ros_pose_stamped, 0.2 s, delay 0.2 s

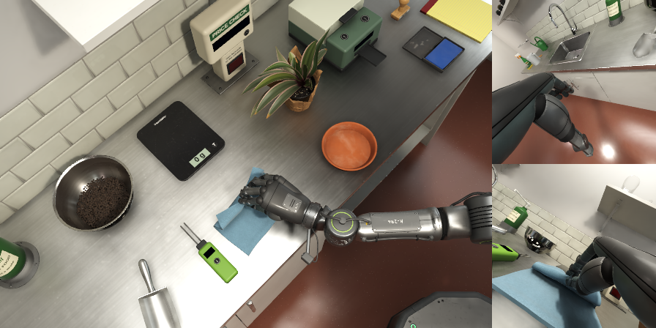R 743 -399 964, 70 -34 -63, 57 -28 78, 0, tips 19 45 148, 26 62 150, 10 62 151, -15 58 145, -33 59 130. L 729 266 1124, 0 0 -100, -100 0 0, 114, tips 18 13 147, 25 -124 148, 5 -124 149, -15 -125 145, -33 -123 122. Camera 655 -10 2009, 8 -42 -90, -100 -2 -8
right_pose: {position: {x: 0.7425, y: -0.3986, z: 0.9640}, orientation: {x: 0.766, y: 0.478, z: 0.227, w: 0.364}}
right_gripper: {position: 0.0000}
right_thumb: {thumb_x: 0.0195, thumb_y: 0.0447, thumb_z: 0.1484}
right_index: {index_x: 0.0255, index_y: 0.0622, index_z: 0.1502}
right_middle: {middle_x: 0.0103, middle_y: 0.0617, middle_z: 0.1514}
right_ring: {ring_x: -0.0148, ring_y: 0.0578, ring_z: 0.1449}
right_little: {little_x: -0.0332, little_y: 0.0593, little_z: 0.1302}
left_pose: {position: {x: 0.7291, y: 0.2658, z: 1.1244}, orientation: {x: 0.707, y: -0.707, z: -0.001, w: 0.000}}
left_gripper: {position: 0.1142}
left_thumb: {thumb_x: 0.0179, thumb_y: 0.0126, thumb_z: 0.1470}
left_index: {index_x: 0.0251, index_y: -0.1241, index_z: 0.1484}
left_middle: {middle_x: 0.0048, middle_y: -0.1245, middle_z: 0.1491}
left_ring: {ring_x: -0.0149, ring_y: -0.1253, ring_z: 0.1446}
left_little: {little_x: -0.0334, little_y: -0.1229, little_z: 0.1224}

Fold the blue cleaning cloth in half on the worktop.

right_pose: {position: {x: 0.7118, y: -0.3752, z: 0.9566}, orientation: {x: 0.831, y: 0.446, z: 0.157, w: 0.292}}
right_thumb: {thumb_x: 0.0239, thumb_y: 0.0881, thumb_z: 0.1260}
right_index: {index_x: 0.0225, index_y: 0.0361, index_z: 0.1381}
right_middle: {middle_x: 0.0057, middle_y: 0.0450, middle_z: 0.1421}
right_ring: {ring_x: -0.0148, ring_y: 0.0578, ring_z: 0.1450}
right_little: {little_x: -0.0331, little_y: 0.0592, little_z: 0.1302}
left_pose: {position: {x: 0.7291, y: 0.2662, z: 1.1243}, orientation: {x: 0.707, y: -0.707, z: -0.001, w: 0.000}}
